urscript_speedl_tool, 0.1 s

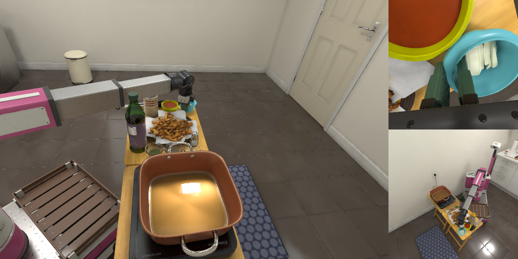R 2 611 982, 5 98 21, 25 -21 95, 14. Camera 654, 5 61 79, 100 -8 0

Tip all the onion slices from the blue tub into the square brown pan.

speedl(in_tool([-0.004, 0.028, -0.111, 0.00, 0.00, 0.00]), a=5)
rq_move(255)
